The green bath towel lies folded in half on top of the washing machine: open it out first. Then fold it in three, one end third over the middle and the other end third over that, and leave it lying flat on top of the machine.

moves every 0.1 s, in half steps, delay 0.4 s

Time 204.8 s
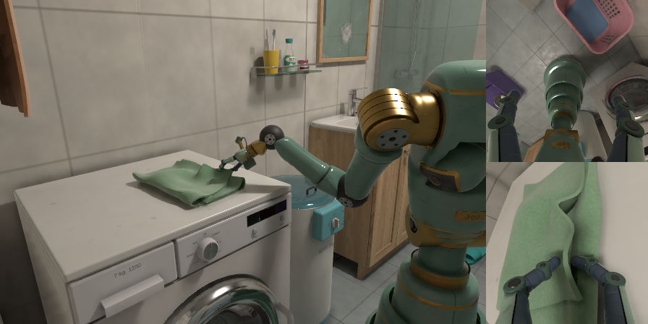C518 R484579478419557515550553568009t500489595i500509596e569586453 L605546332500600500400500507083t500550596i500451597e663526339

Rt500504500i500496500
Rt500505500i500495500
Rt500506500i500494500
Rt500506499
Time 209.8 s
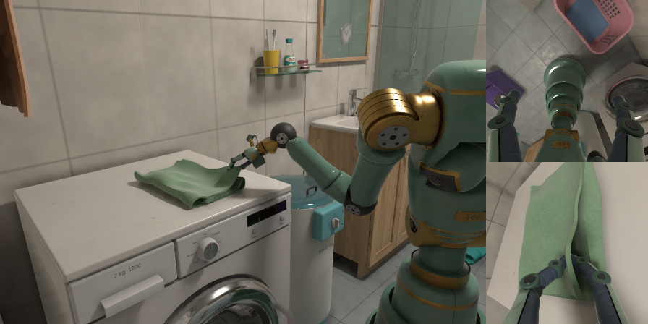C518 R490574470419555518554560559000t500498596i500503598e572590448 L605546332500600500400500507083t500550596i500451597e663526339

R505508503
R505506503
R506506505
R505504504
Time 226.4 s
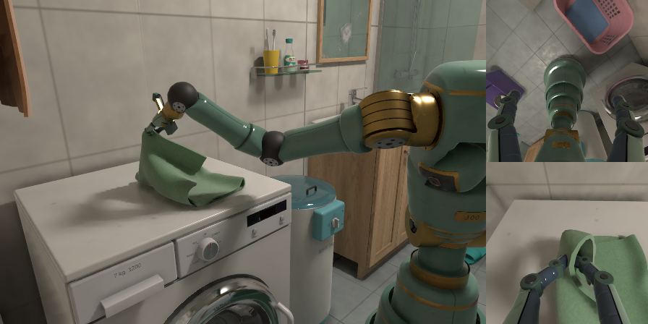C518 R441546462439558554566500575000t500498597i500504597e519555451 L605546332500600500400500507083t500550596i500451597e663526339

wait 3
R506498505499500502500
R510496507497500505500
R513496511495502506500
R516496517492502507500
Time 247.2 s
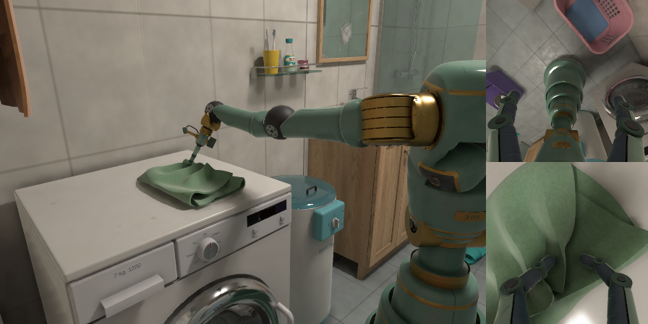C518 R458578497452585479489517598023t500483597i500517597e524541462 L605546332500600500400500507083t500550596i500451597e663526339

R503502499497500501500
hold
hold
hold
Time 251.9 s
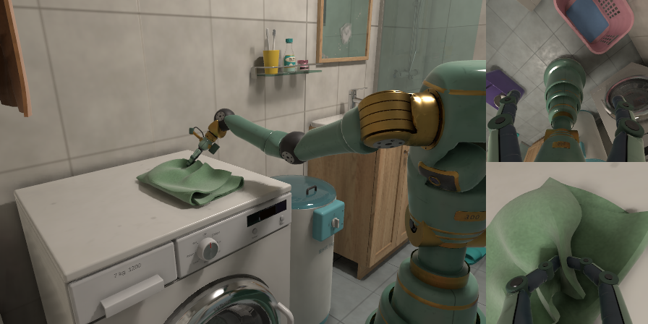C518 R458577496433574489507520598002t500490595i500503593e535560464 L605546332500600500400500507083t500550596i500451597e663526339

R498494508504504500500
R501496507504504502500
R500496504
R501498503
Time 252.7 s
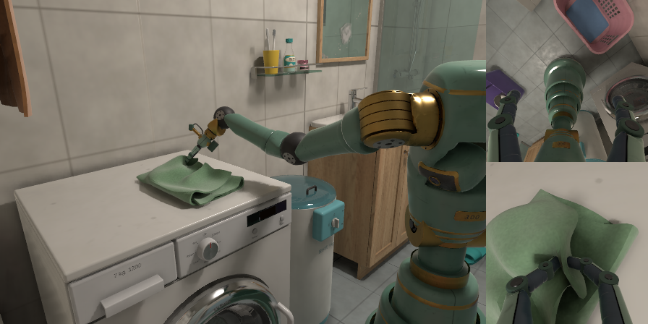C518 R456575499431572497511514598002t500491595i500503593e535559464 L605546332500600500400500507083t500550596i500451597e663526339

R500496504504502500500
R500496504506502501500
R499494506508504502500
R499492506510504503500
R498492508513504502500
R498492508513504502500
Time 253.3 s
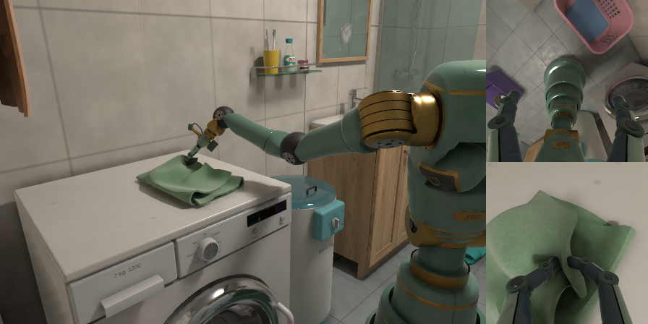C518 R456575499431573499512512599002t500491595i500503593e535559464 L605546332500600500400500507083t500550596i500451597e663526339

R497492510513506502500
R497492510513506502500
R497492510513504502500
R497494510514504502500
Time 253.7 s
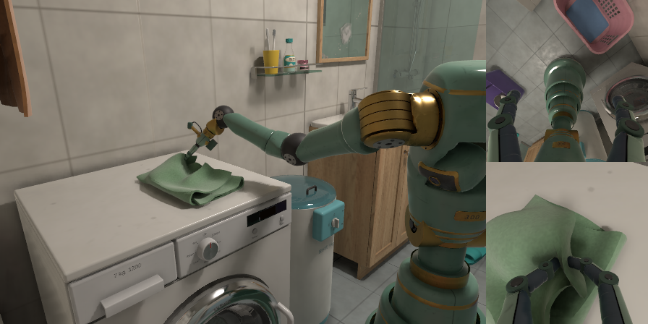C518 R455574500430571507515504599002t500491595i500503594e536560464 L605546332500600500400500507083t500550596i500451597e663526339

R497496507513504502500
R497496507513504502500
R498494508513504502500
R498494508513504500500
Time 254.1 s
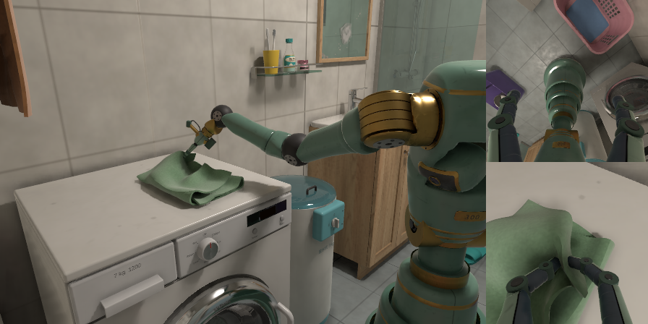C518 R454572502430569517518495598002t500491595i500504594e536560464 L605546332500600500400500507083t500550596i500451597e663526339

R496496509513504500500
R496496509513504502500i500471474
R497498507513504502500
R497498507513504500500
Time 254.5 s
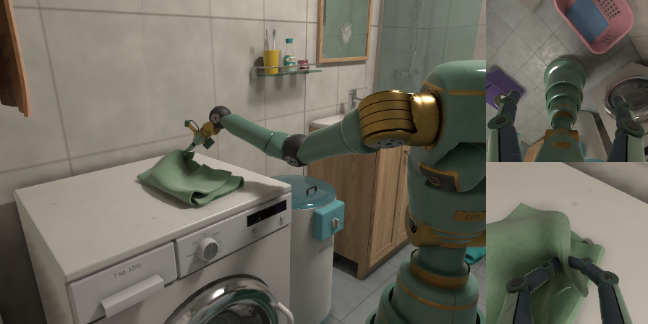C518 R453571504430567526521485597002t500491595i500504594e536561464 L605546332500600500400500507083t500550596i500451597e663526339

R496498509512504499500
R496498509512504499500t500524483
R496498509513504500500
R497498507512504499500
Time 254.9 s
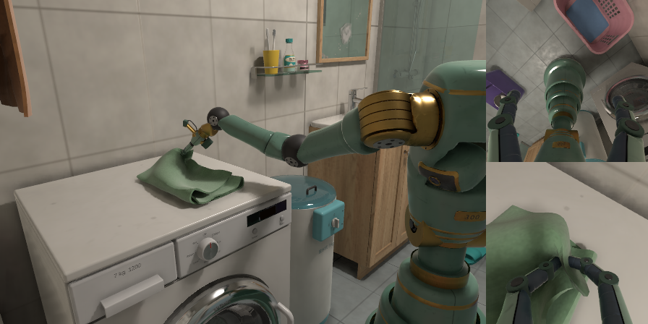C518 R452571505431564534524476594002t500491595i500504594e535561463 L605546332500600500400500507083t500550596i500451597e663526339

R497498505509504500500
R497498505509502500500
hold
R500498504
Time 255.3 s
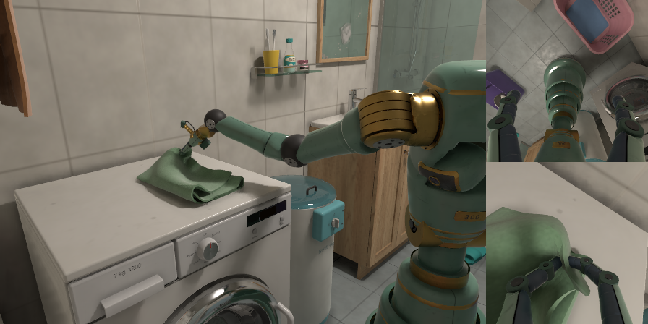C518 R451571507432561542527467591002t500491595i500504594e535561463 L605546332500600500400500507083t500550596i500451597e663526339

hold
hold
hold
hold
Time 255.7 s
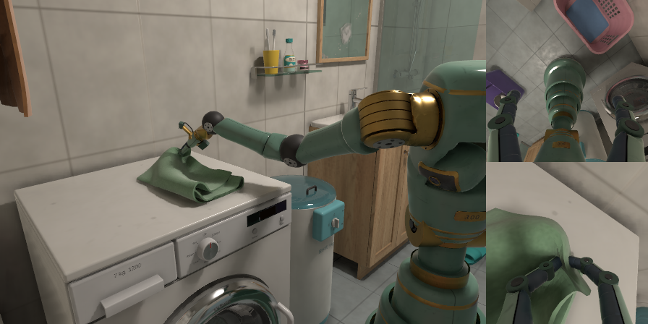C518 R450571508433559546528463588002t500491595i500504594e534561462 L605546332500600500400500507083t500550596i500451597e663526339

R502498501503500499500
R503498499505500498500
R504498497508498497500
R504498495509496495500
R504498495511496496500
R504498495513496495500
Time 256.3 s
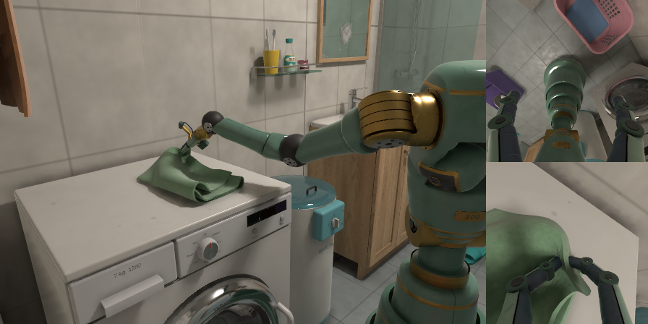C518 R450571508433558547528461588002t500491595i500504594e534561462 L605546332500600500400500507083t500550596i500451597e663526339

R503498495513496495500i500471473
R504498495513496495500
R504498495513496495500
R504500495515498496500
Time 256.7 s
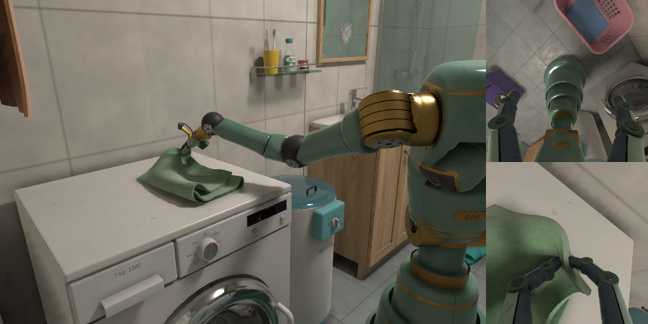C518 R450570506434557549524454585002t500491595i500504594e535562463 L605546332500600500400500507083t500550596i500451597e663526339

R504500495515498496500
R504502495514496494500
R504500495514496494500
R503500495515498496500
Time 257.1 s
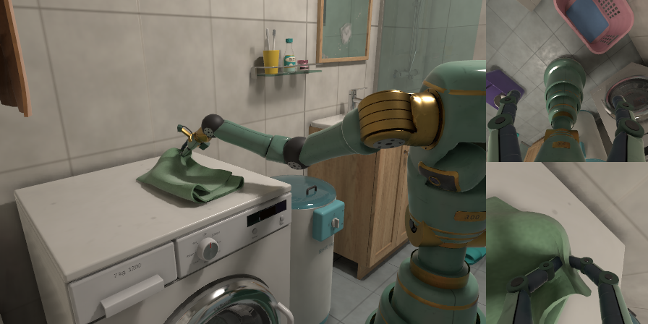C518 R451570505435554553520445581002t500491595i500504594e537563463 L605546332500600500400500507083t500550596i500451597e663526339

R504500495514498498500
R504502495513498495500
R504502495513498495500
R504502495515498496500
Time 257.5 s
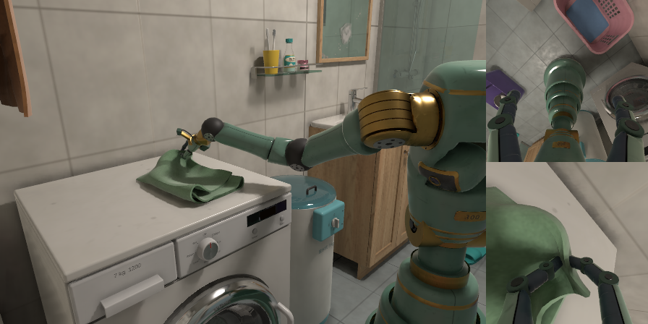C518 R451571504435550558516435574002t500491594i500504594e538564463 L605546332500600500400500507083t500550596i500451597e663526339

R504502495515496496500
R504502495515496496500
R504504497512498497500
R504502497510500498500
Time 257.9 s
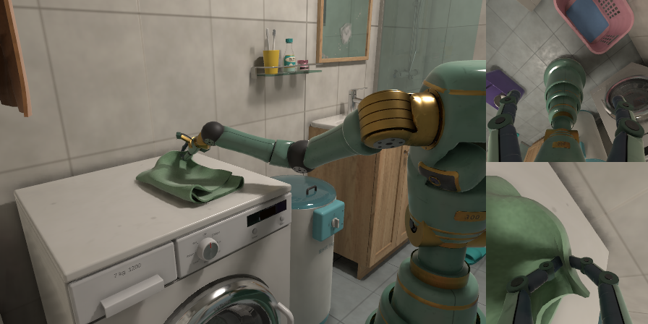C518 R452571502436546562513427567002t500491594i500504594e539566463 L605546332500600500400500507083t500550596i500451597e663526339

R504500497510500498500
R503500499
R502500501503500499500
hold
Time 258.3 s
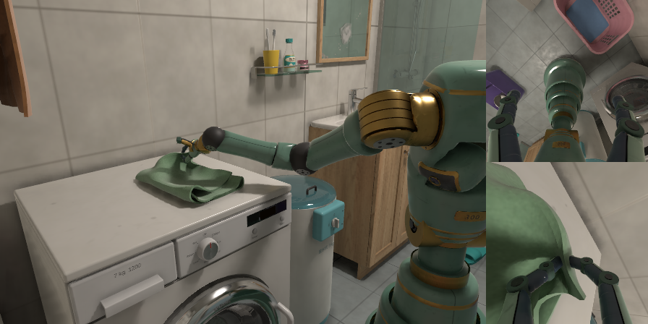C518 R452572501436541565510421560002t500491594i500504594e540567463 L605546332500600500400500507083t500550596i500451597e663526339

hold
R501500503
R501502503497500501500
R500502504495500502500
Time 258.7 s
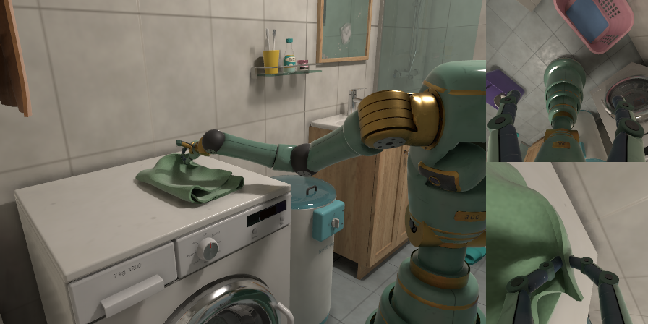C518 R452572501436539567509418557002t500492594i500504594e541567463 L605546332500600500400500507083t500550596i500451597e663526339

R498502504
R499502502496500500500
R499504502
R500504504497502501500
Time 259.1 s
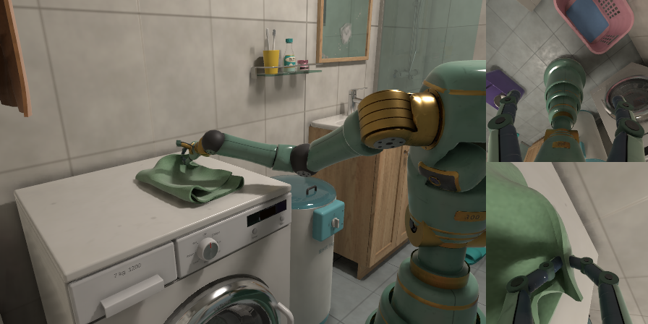C518 R452573501436540566509419558002t500492594i500504594e540567462 L605546332500600500400500507083t500550596i500451597e663526339

R500502504497502501500
R500500504
hold
hold
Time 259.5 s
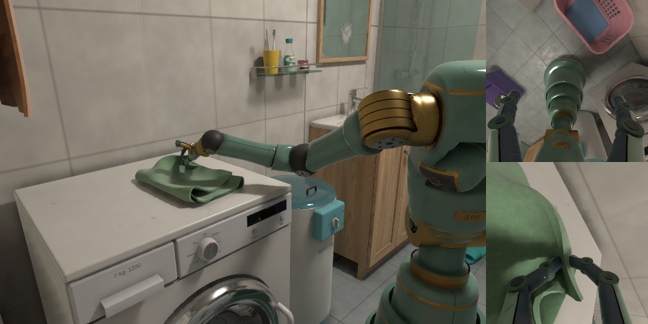C518 R451574501436541565510420559002t500492594i500504594e540567462 L605546332500600500400500507083t500550596i500451597e663526339

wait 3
R503498499498500499500t500522486i500473477
Rt500511495i500486491
R504496500497500501500t500496501i500506501
R505494498495500502500t500492502i500512502
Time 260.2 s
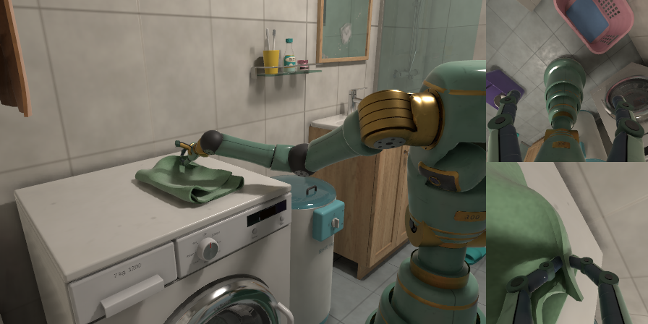C518 R451574502437541565510421560002t500492594i500504594e539567462 L605546332500600500400500507083t500550596i500451597e663526339

R509488495488502503500t500485502i500519502
R511484492480504504500t500491502i500513502
R513480491473506505500t500492500i500510501
R514476494469510505500t500496500i500505500
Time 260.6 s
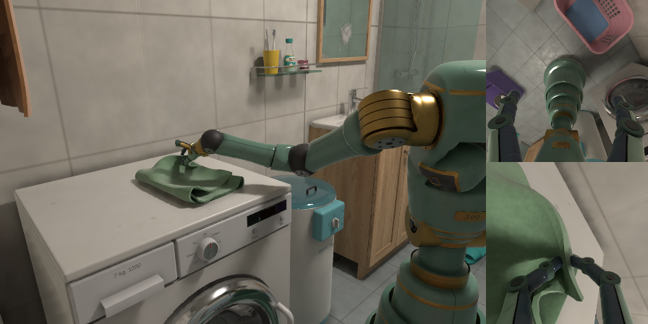C518 R451573501436543564510422562009t500489595i500508595e540567462 L605546332500600500400500507083t500550596i500451597e663526339

R515472496465512508500
R513474500467512509500
R511484501480508506500
hold
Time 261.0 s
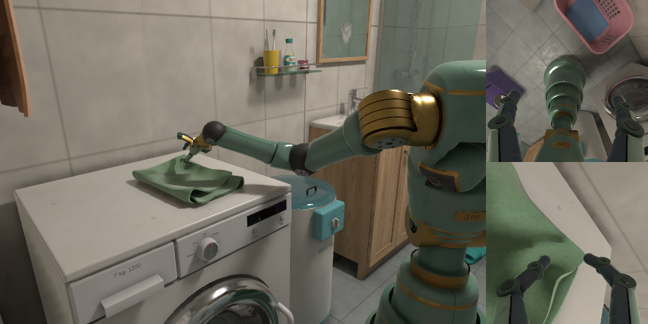C518 R453570499437551559515433573033t500478597i500522597e540567462 L605546332500600500400500507083t500550596i500451597e663526339

hold
hold
R504498502496500500500
R509496500492502503500
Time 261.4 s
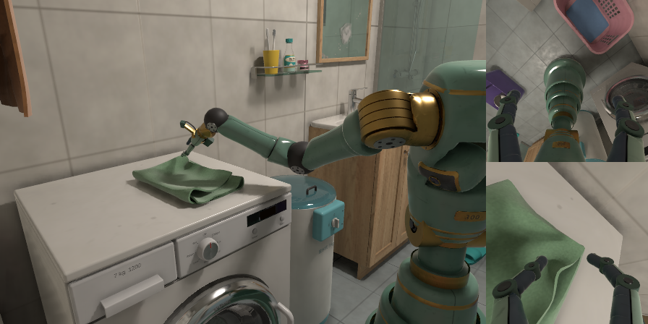C518 R456566498439559553523449583037t500476597i500524597e538566462 L605546332500600500400500507083t500550596i500451597e663526339

R513496500487504505500
R518496500484504506500
R520494496480506506500
R522492495477506507500
R524492496476506508500
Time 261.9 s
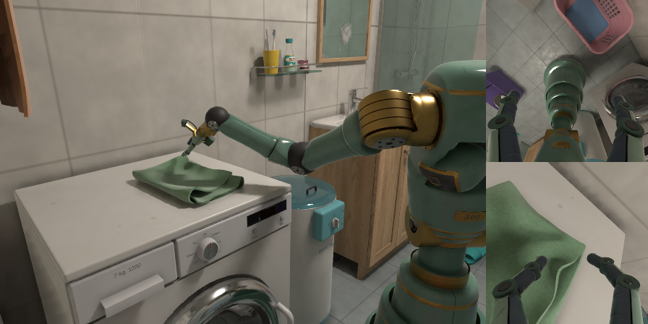C518 R457566498439561551525454585037t500476597i500524597e539566462 L605546332500600500400500507083t500550596i500451597e663526339

R526494497476508508500
R526494497476508508500
R524494496476506508500
R524494496476506508500
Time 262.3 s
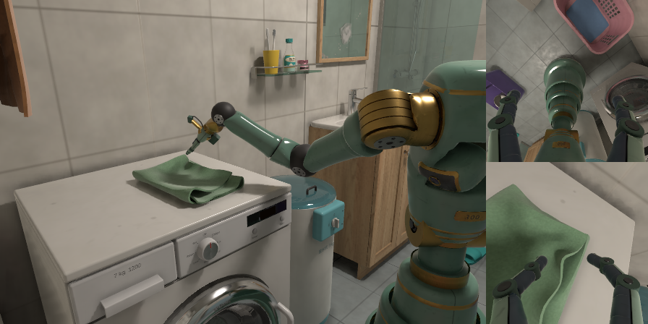C518 R461565497438565544530467590037t500476597i500524597e540567462 L605546332500600500400500507083t500550596i500451597e663526339

R524494496477506511500
R523496498477506511500
R524498496477506511500
R524500496477506511500
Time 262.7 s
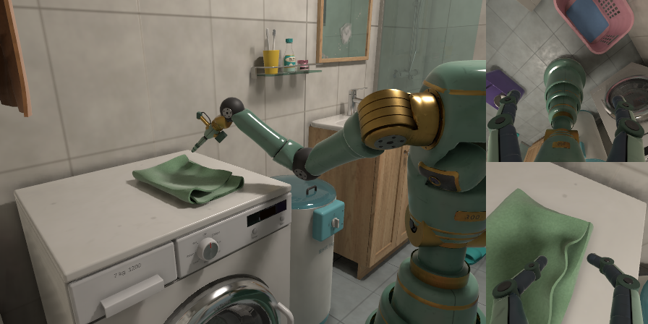C518 R466564496436568536536486592037t500476597i500524597e542570461 L605546332500600500400500507083t500550596i500451597e663526339

R527500495475506510500i500499500e515514496
R527502495478506509500e523510502
R528504493477506511500e529510505
R528504493477508511500e533512505
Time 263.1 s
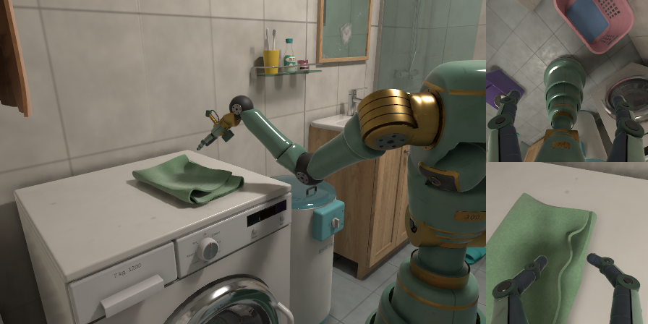C518 R471564494431568526541507591037t500476597i500524597e544574459 L605546332500600500400500507083t500550596i500451597e663526339

R528506492477508511500e536512504
R529506490479506512500e540514499
R532510489479508512500e542516496
R533512487479508512500e545518495
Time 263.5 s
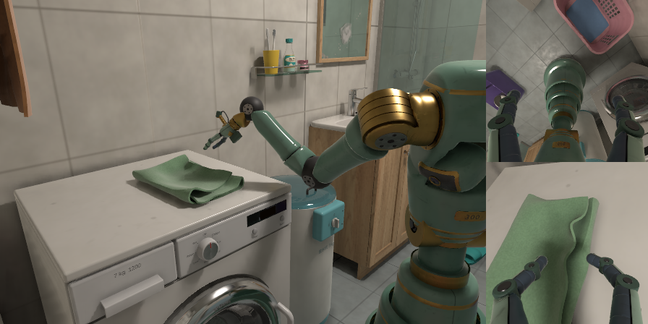C518 R476565492427566518545526586037t500476597i500523597e550576460 L605546332500600500400500507083t500550596i500451597e663526339

R534512485478508514500e548520492
R531512486481508513500e546516491
R528510487484508510500e544512492
R522508491488506507500e536508495
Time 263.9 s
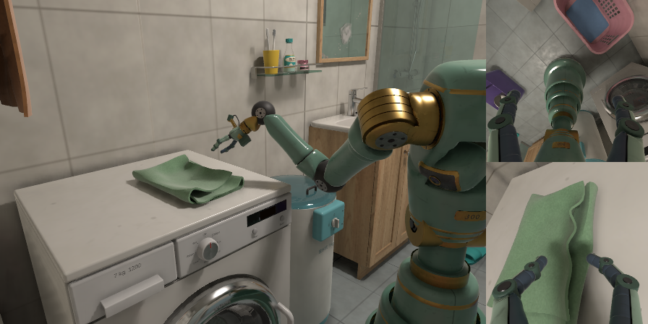C518 R483567489422562512546543578037t500476597i500523597e559579460 L605546332500600500400500507083t500550596i500451597e663526339

R515506496493504505500e526504497
R507504499496502503500
hold
hold
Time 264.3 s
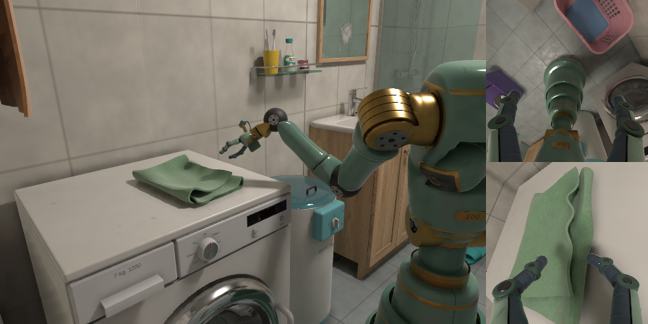C518 R488569486418557509547556569037t500476597i500523597e568582458 L605546332500600500400500507083t500550596i500451597e663526339

hold
R499504502t500501500
R497510501t500502500i500498500
R495512497t500506498i500491498
R495514493503502499500t500501500i500499500
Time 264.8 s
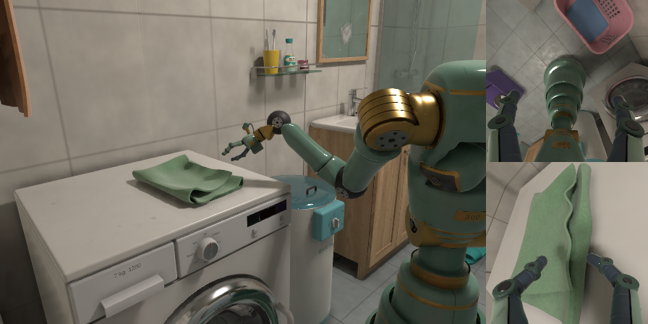C518 R489570486418556509546557568037t500476597i500523597e569582458 L605546332500600500400500507083t500550596i500451597e663526339

R494516490504502497500t500501500i500500501
R493520488504502497500i500502501
R490518489504504497500t500501500
R490514489504504497500i500497499
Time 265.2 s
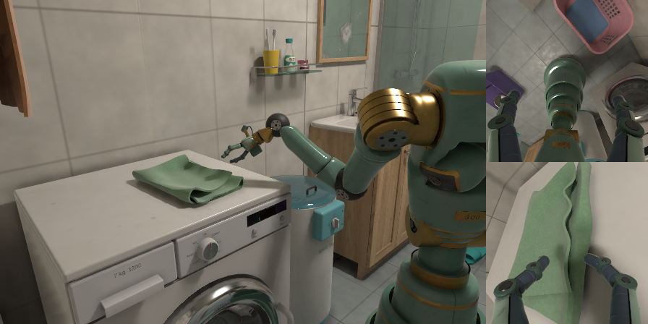C518 R488572485418556510547557568029t500479596i500519596e569583457 L605546332500600500400500507083t500550596i500451597e663526339

R490508489i500499500
R492506489t500501500i500498500
R495502493i500499500
R497500496i500499500
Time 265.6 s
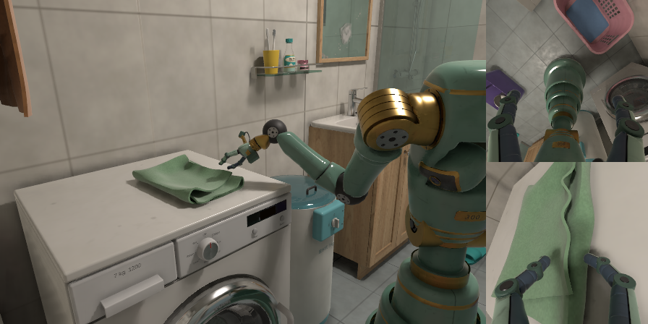C518 R486576482419558513550554568031t500479596i500521597e569585455 L605546332500600500400500507083t500550596i500451597e663526339

Ri500501500
Ri500501500
hold
hold
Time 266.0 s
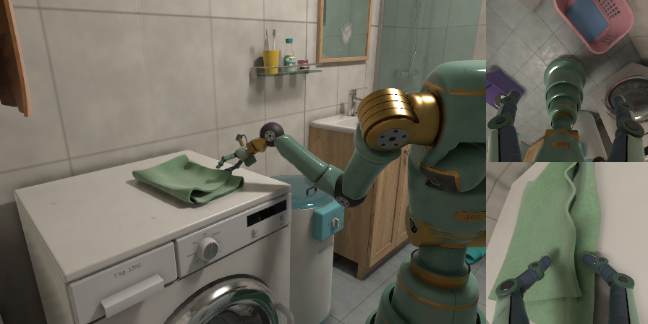C518 R484577480420558514550553568028t500480596i500519597e567586453 L605546332500600500400500507083t500550596i500451597e663526339

R498504499t500503499i500495499
R495506497500502500500t500509498i500487496
R495506497t500505500i500495500
R495506497t500507498i500490497
R496504498t500501501i500500502
R496502498t500505499i500493498
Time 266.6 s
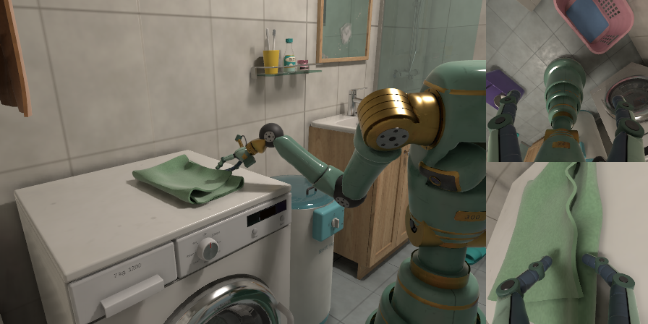C518 R484578480420558514550553568025t500482596i500518596e567586453 L605546332500600500400500507083t500550596i500451597e663526339

Rt500512495i500483492
R499502502t500503501i500498501
Ri500501503
R503500504t500506498i500491496
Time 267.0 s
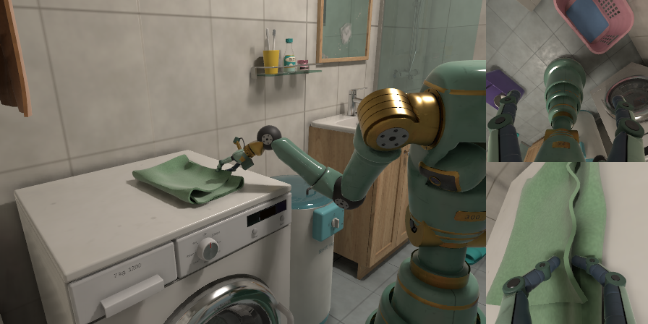C518 R482579479420558515551553568010t500488595i500510595e566587452 L605546332500600500400500507083t500550596i500451597e663526339

R503500504t500518489i500475482
Rt500526481i500467469
hold
hold
